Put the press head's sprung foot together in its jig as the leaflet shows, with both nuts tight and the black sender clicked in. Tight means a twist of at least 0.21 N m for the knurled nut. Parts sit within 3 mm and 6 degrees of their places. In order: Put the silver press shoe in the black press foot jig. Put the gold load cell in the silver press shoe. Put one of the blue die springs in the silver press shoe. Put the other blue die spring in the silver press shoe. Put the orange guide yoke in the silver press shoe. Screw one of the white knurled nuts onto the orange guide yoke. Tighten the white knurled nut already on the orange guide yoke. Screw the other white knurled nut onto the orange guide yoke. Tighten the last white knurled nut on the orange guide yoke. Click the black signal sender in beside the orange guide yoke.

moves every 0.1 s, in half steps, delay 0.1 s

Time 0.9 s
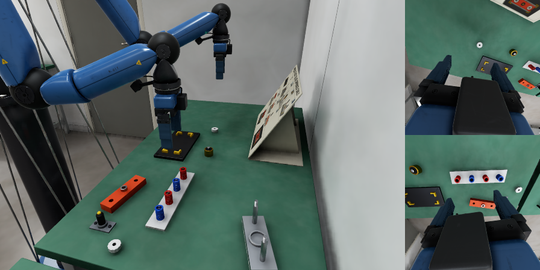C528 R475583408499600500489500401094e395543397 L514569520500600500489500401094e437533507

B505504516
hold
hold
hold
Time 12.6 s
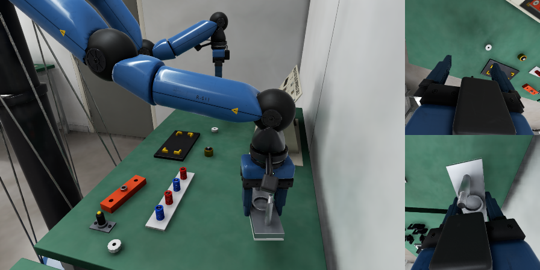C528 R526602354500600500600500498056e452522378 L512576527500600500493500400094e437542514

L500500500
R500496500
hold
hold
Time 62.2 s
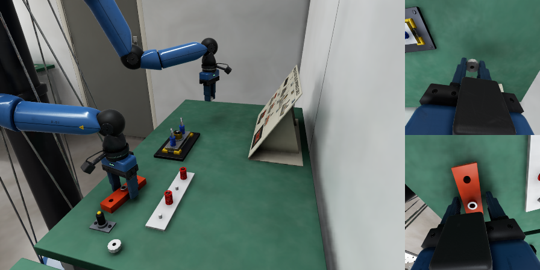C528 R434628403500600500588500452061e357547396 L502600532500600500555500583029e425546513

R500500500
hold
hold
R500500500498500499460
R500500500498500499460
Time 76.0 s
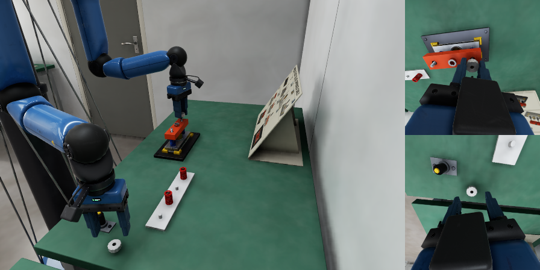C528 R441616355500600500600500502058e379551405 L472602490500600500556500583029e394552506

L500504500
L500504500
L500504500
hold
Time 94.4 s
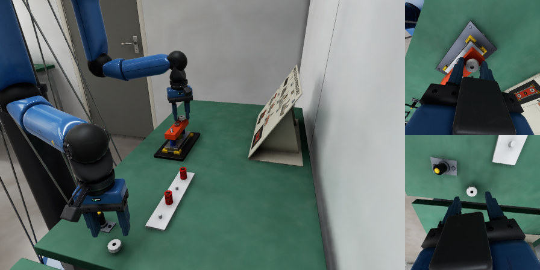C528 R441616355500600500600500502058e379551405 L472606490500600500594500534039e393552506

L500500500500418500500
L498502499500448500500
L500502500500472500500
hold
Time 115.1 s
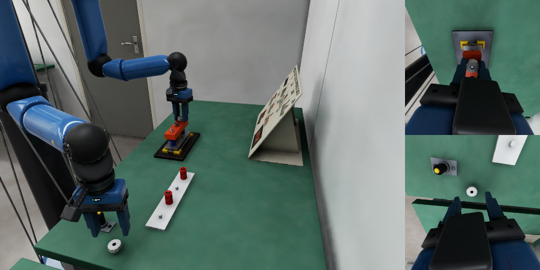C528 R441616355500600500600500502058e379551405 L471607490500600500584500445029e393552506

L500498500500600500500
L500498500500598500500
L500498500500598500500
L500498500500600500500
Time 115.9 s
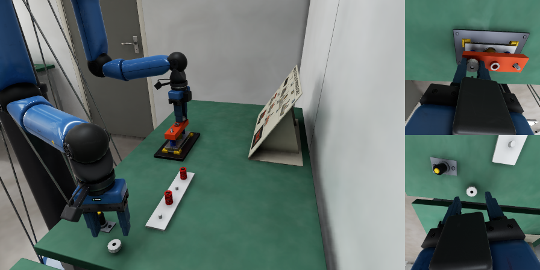C528 R441616355500600500600500502058e379551405 L471607490500600500450500413027e393552506

L499500497500602500500
L501500498500602500500
L501500498500602500500
L501500498500602500500
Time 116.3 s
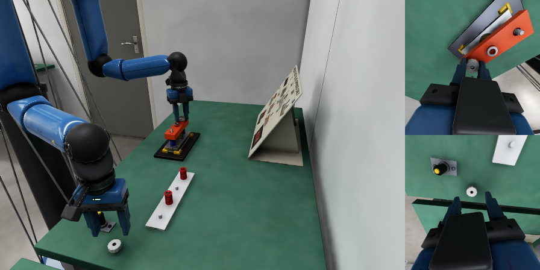C528 R441616355500600500600500502058e379551405 L472607490500600500404500472030e393552506

L500498500500602500500
L499498502500602500500
L499498502500602500500
L498498499500602500500
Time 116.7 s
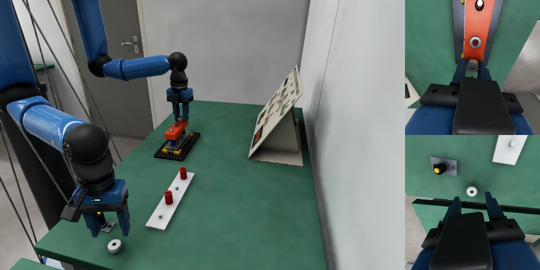C528 R441616355500600500600500502058e379551405 L472607490500600500411500546029e394552506

L498500499501600498500
L497500501500600500500
L497500501500588500500
L497500501500562500500
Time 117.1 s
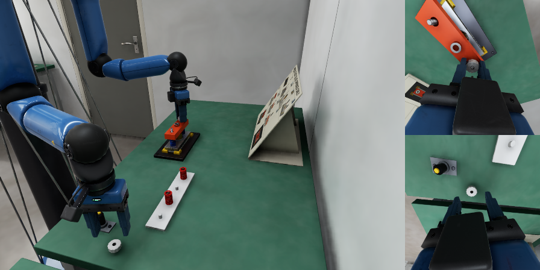C528 R441616355500600500600500502058e379551405 L472607490500600500468500595029e393552506

L499500502500536500500
L500500500
hold
hold
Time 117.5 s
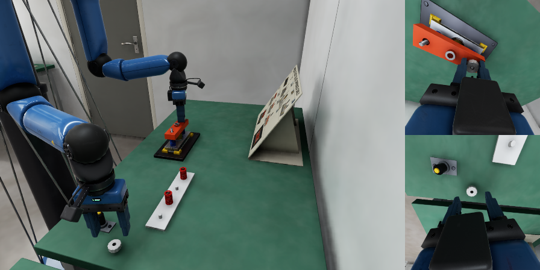C528 R441616355500600500600500502058e379551405 L472607490500600500498500600027e393552506

L500500500500500500514
L500500500500500500512
hold
hold
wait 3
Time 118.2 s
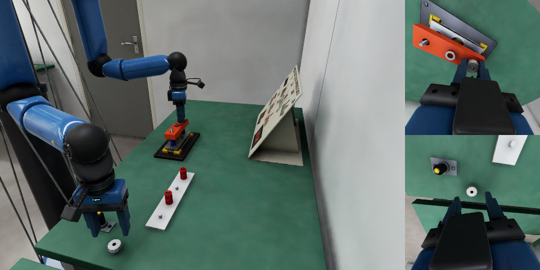C528 R441616355500600500600500502058e379551405 L472607490500600500498500600034e393552506

hold
L500500500500488500500
L500500500500466500500
L500498500500442500500
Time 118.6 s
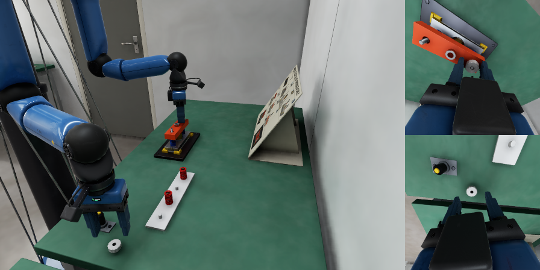C528 R441616355500600500600500502058e379551405 L472607490500600500490500600039e393552506

L500498500500422500500
L500500500500410500500
L500500500500408500500
L500498500500408500500
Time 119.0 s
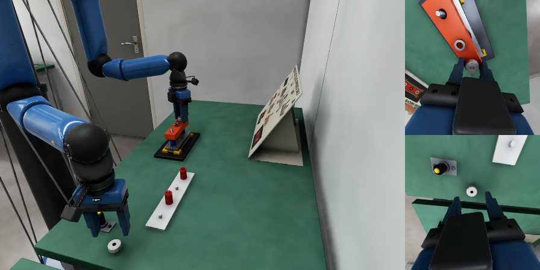C528 R441616355500600500600500502058e379551405 L472607490500600500435500576039e393552506

L500498500500408500500
L500500500500408500500
L500500500500408500500
L500500500500408500500
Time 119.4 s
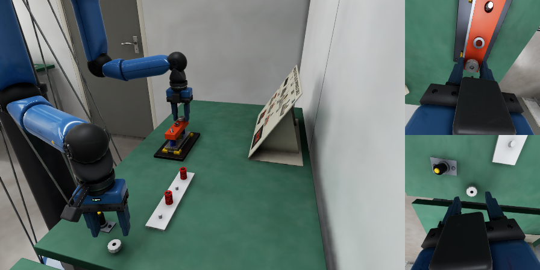C528 R441616355500600500600500502058e379551405 L472607490500600500401500515039e393552506

L500500500500408500500
L500500500500424500500
L499500502500450500500
L497500501500474500500
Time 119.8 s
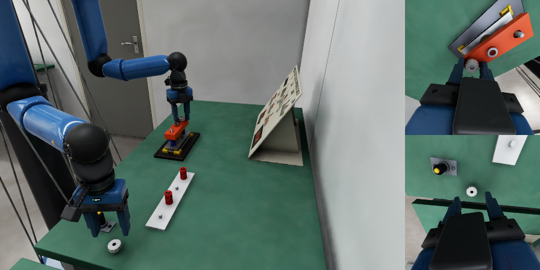C528 R441616355500600500600500502058e379551405 L472607490500600500411500455039e393552506

L498500499500490500500
L500500500
hold
hold
L500500500500500500461
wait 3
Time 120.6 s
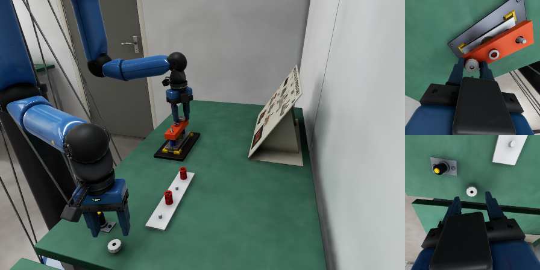C528 R441616355500600500600500502058e379551405 L471607490500600500415500448039e393552506

hold
hold
hold
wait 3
L500498500500516500500
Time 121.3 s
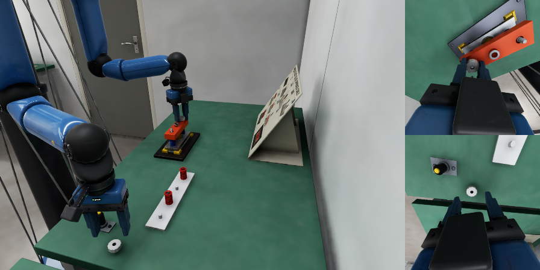C528 R441616355500600500600500502058e379551405 L471607490500600501415501448028e393552506

L500498500500532500500
L500498500500538500500
L500498500500538500500
L498498499500538500500
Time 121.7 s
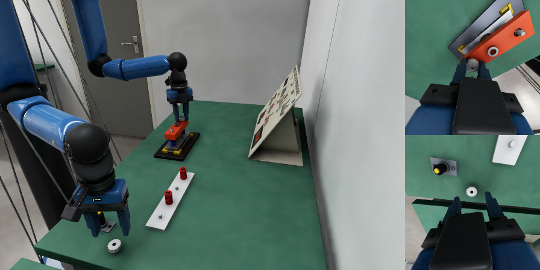C528 R441616355500600500600500502058e379551405 L472607490500600500407500464029e393552506

L498498499500538500500
L498498499500538500500
L498498499500536500500
L498498499500522500500
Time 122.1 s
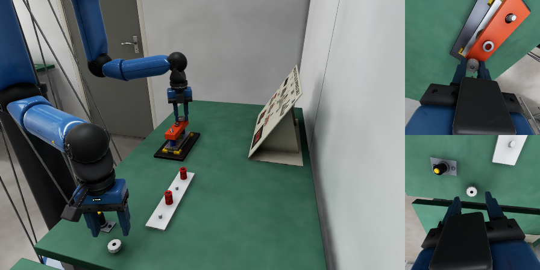C528 R441616355500600500600500502058e379551405 L472607490501600500400501492028e393552506

hold
hold
L496498498500516500500
L496498498500532500500
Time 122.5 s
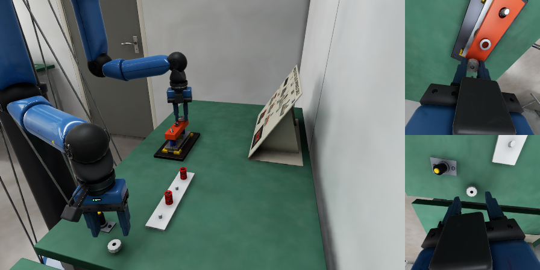C528 R441616355500600500600500502058e379551405 L472607490501600500400501501027e393552506

L496498498499538502500
L496498498499540502500
L496498498500540500500
L496498498500540500500
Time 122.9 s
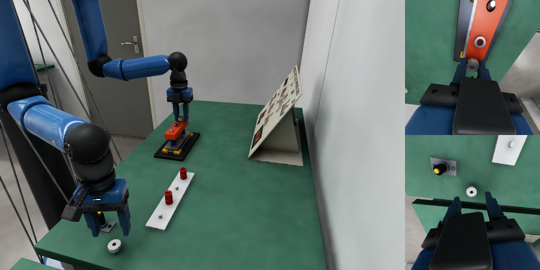C528 R441616355500600500600500502058e379551405 L472607490500600500403500525029e393552506

L498498499500540500500
L497498501500538500500
L497498501500538500500
L497498501502538501500
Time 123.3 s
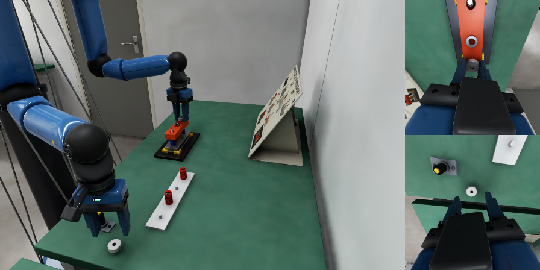C528 R441616355500600500600500502058e379551405 L472607490501600500413501549029e393552506

L497498501502536501500
L498498499500536500500
L498498499500536500500
L500498500500534500500
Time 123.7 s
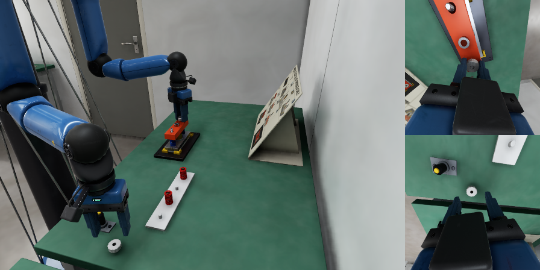C528 R441616355500600500600500502058e379551405 L472607490501600500432500574027e393552506

L500498500499524502500
hold
L499498502500504500500
hold
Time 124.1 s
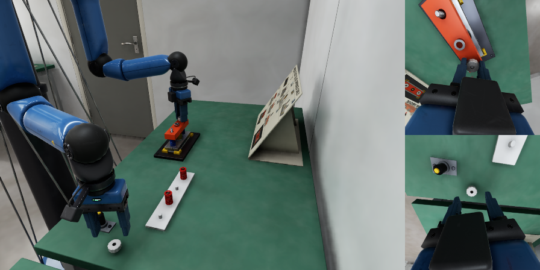C528 R441616355500600500600500502058e379551405 L472607490500600500444500583028e394552506

R500500500500500500488 L500498500500504500522
hold
hold
hold
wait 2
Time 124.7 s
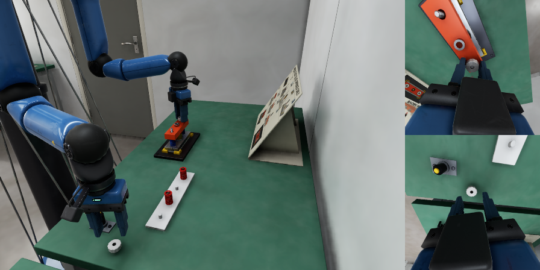C528 R441616355500600500600500502046e379551405 L472607490500600500445500583040e394552506

L497498501500500500500
L497484501500496500500
L497466501500490500500
L501448503500484500500
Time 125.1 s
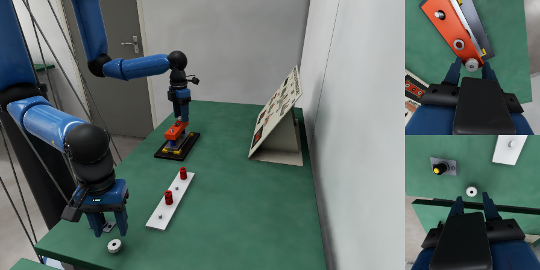C528 R441616355500600500600500502046e379551405 L472605490500600500444500583050e393552506

L508438508500480500500
L515448515500474500500
L519466521500468500500
L523480527502468501500
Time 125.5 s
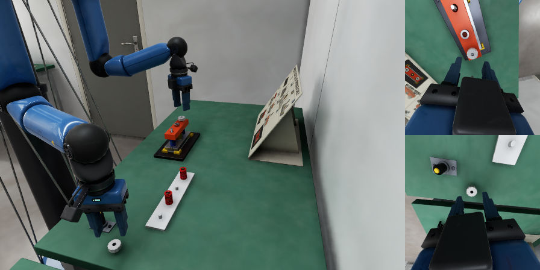C528 R441616355500600500600500502046e379551405 L473593492501600500432501573050e396552506

L527488529502468501500
L528494531500466500500
L528496531500466500500
L526496530500466500500
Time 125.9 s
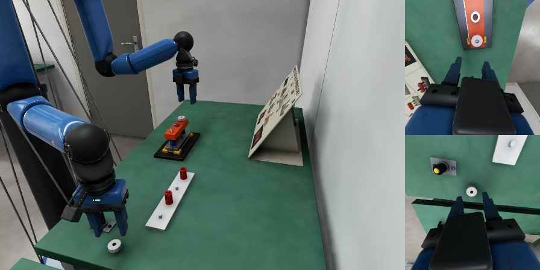C528 R441616355500600500600500502046e379551405 L479590498500600500415500553050e402551505

L526494532500466500500
L527494533500468500500
L529494534500468500500
L527494535500466500500
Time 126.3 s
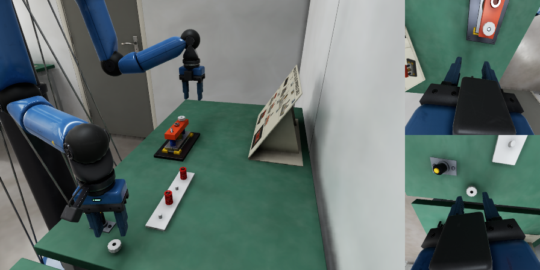C528 R441616355500600500600500502046e379551405 L485589506500600500404500530050e408551506

L528494536501466498500
R500504500 L529494534503468499500
R498512499 L528492531502468501500
R498522499 L528490531500466500500
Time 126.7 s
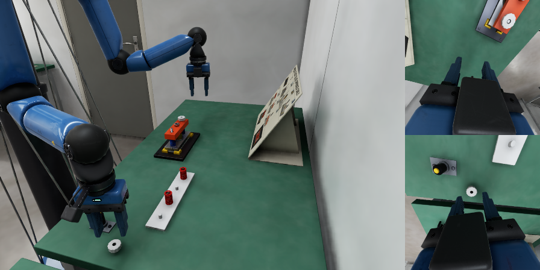C528 R441617355500600500600500502046e379551405 L491588513500600500400500504050e414549507

R498526499 L529492534500466500500
R498528499 L530494532500468500500
R496528498 L528494531500468500500
R498528499 L524494530500470500500
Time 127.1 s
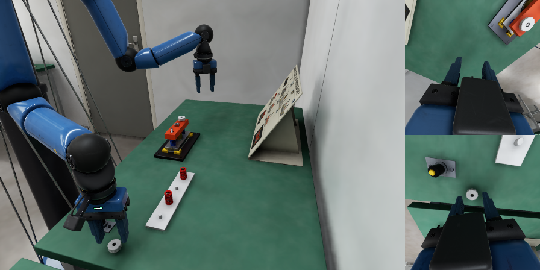C528 R441622355500600500600500502046e379551405 L498587521500600500402500478050e421547510

R500526500 L522492524501474498500
R499520502 L518494518501480498500
R499512502 L514498514500486500500
R500506500 L508500508500492500500
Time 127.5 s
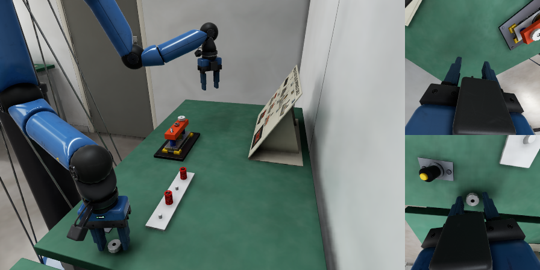C528 R440628355500600500600500502046e380551404 L503585526500600500409500459050e426546512

hold
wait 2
R498500499500500500460
R498500499500500500460
R500500500500500500460
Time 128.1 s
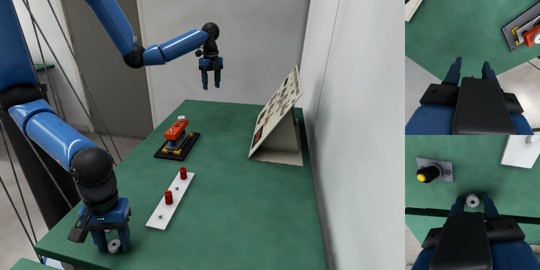C528 R440629355500600500600500502046e380551404 L504585527500600500410500456050e427545512

hold
hold
R500498500500500500468
hold
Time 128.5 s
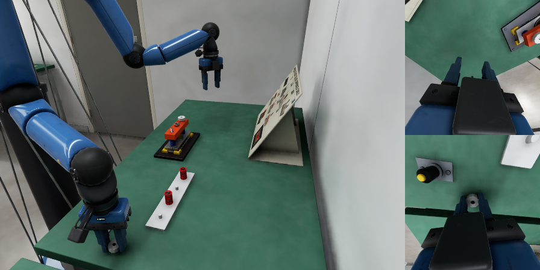C528 R440629355500600500600500502028e380551404 L504585527500600500410500456050e427545512

hold
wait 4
R499482502500496500500
R497462501500492500500
R497444501500488500500
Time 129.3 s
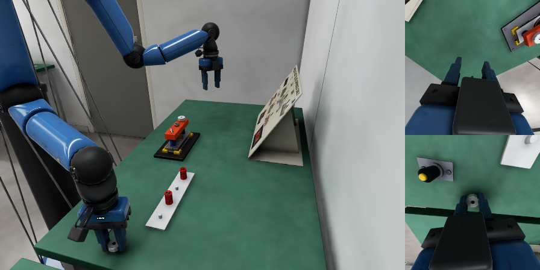C528 R440627355500600500600500503028e380551404 L504585527500600500410500456050e427545512

R497430501500484500500
R497424503500482500500
R498424506500480500500
R502436520502476501500
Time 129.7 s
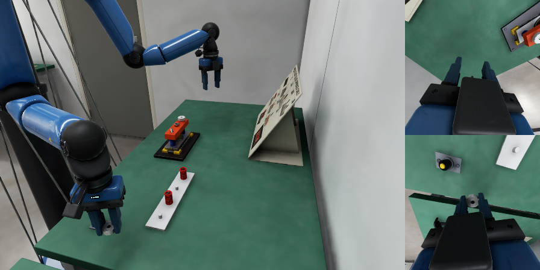C528 R440613355501600499599500515028e378551406 L504585527500600500410500456050e427545512

R508450538502472501500
R511468557500468500500
R513484568500466500500
R514492575502466501500
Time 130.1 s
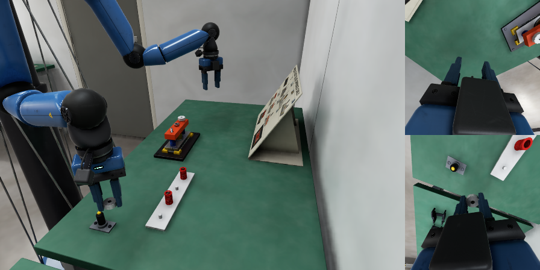C528 R441602361501600499595500532028e374550407 L504585527500600500410500456050e427545512

R514494580502466501500
R517494579502466501500
R518496577503466499500
R518496577503468499500
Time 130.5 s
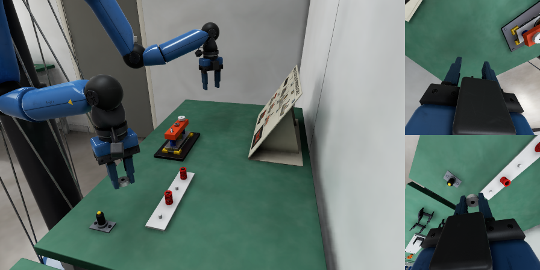C528 R445600380500600499581501559028e369550404 L504585527500600500410500456050e427545512

R519494579500468500500
R519494579500466500500
R517496579503466499500
R520494578503466499500
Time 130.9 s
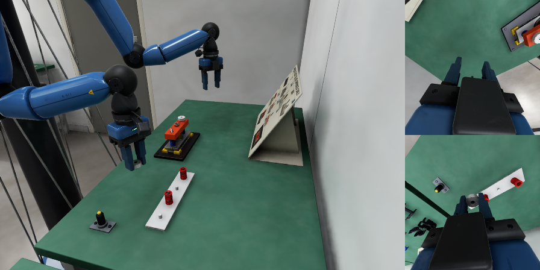C528 R448598398500600499563501578028e369550398 L504585527500600500410500456050e427545512

R520494578502468501500
R520494578502468501500
R520494578502466501500
R522494578502466501500
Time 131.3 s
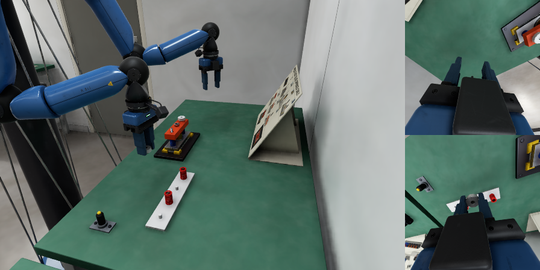C528 R452597413500600499544501590028e376551395 L504585527500600500410500456050e427545512

R522494578502466501500
R522494578503466499500
R522496578501466498500
R520496576500468500500
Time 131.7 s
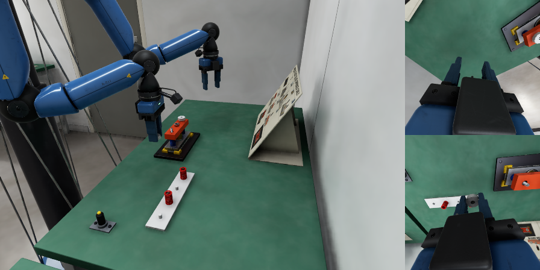C528 R457596432500600500516500599028e386552398 L504585527500600500410500456050e427545512

R519494575502468501500
R517494574502466501500
R515496573500466500500
R512504570500466500500
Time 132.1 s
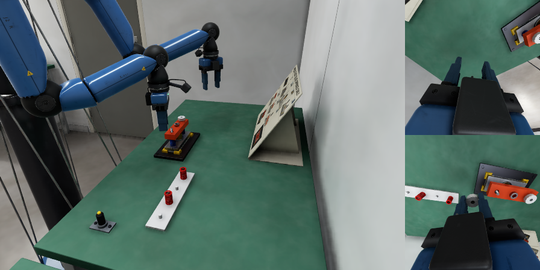C528 R461595449500600500490500599028e396551405 L504585527500600500410500456050e427545512

R511510563502466501500
R509514547502468501500
R505518530503474499500
R502524516501486498500
